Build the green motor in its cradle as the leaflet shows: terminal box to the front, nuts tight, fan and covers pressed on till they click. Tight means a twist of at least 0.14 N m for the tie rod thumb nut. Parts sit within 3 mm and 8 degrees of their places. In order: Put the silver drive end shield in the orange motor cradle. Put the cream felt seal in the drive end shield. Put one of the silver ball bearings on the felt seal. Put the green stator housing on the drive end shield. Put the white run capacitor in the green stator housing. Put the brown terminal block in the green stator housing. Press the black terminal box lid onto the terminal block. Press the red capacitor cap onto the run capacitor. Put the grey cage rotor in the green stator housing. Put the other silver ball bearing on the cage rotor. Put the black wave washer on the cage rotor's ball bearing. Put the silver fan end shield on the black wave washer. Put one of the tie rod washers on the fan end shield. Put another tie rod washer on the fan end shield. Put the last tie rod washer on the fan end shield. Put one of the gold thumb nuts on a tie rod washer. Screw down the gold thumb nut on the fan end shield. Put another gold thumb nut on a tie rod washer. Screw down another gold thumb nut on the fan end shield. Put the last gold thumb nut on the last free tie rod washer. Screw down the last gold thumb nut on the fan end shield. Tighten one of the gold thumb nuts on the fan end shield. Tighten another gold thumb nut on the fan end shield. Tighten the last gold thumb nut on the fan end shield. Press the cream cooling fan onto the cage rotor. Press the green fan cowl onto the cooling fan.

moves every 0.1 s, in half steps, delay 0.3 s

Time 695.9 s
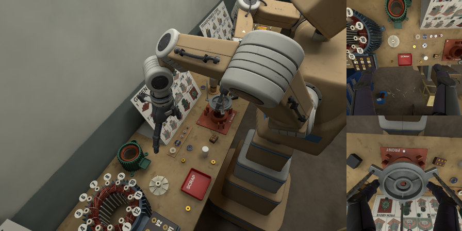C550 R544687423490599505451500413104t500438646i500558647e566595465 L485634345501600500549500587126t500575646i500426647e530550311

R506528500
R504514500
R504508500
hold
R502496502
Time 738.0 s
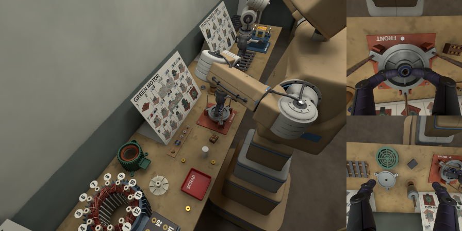C550 R574663476500600500451500413126t500428646i500572646e608573513 L543704425496600493452492413026t500523630i500480631e523606391

L500498494
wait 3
Lt500498499i500503499
Lt500501500i500501500
Lt500502500i500498500
Lt500505500i500495500
Lt500508501i500489500
Lt500506500
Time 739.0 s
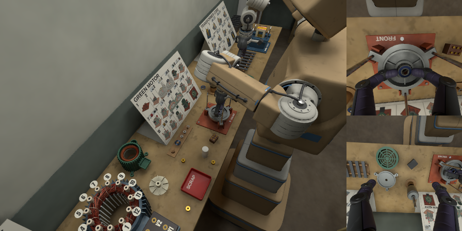C550 R574663476500600500451500413126t500428646i500572646e608573513 L543704425496600493452492413026t500523630i500480631e523606390

hold
L502498498
Li500498500
hold
hold
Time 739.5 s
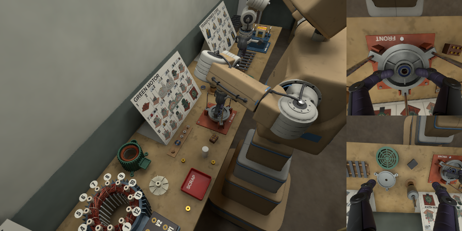C550 R574663476500600500451500413126t500428646i500572646e608573513 L543704424496600494452492413044t500531630i500470630e523606390

hold
L502482498
L502464498502500498500
L500444492506500498500
L498434486508500496500i500501500
L490442474506500496500
L479460460
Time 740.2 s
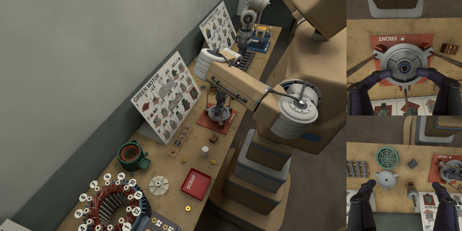C550 R574663477500600500451500413126t500428646i500572646e608573513 L543698424497600495451494413045t500531630i500469630e521601388

L471476445502500498500
L467486433
L465492429
L463494429e463488437
L461494431
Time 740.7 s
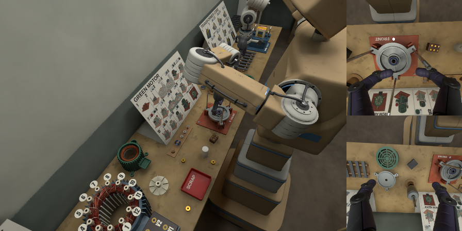C550 R574663477500600500451500413126t500428646i500572646e608573513 L538689415499600500451499413044t500531630i500470630e513595379

L459492431500500500500
L455492435
L451490437500500502500
L447490443502500502500
L443490449502500504500
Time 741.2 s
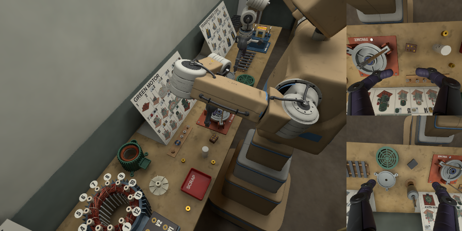C550 R574663476500600500451500413126t500428646i500572646e608573513 L526687396499600500451500413044t500531630i500470630e501593357

L437488449
L437488451500500506500e497490432
L439486451502500506500e501490432
L441484451502500506500e503492434
L441484449502500504500
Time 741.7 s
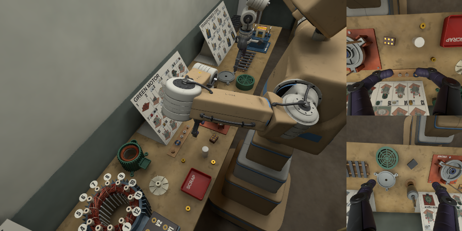C550 R574663476500600500451500413126t500428646i500572646e608573513 L511685383496600502451500413044t500531630i500470630e498591337

L441486449502500504500
L441486449502500506500
L439486451
L439486451502500506500
L439486453502498506500
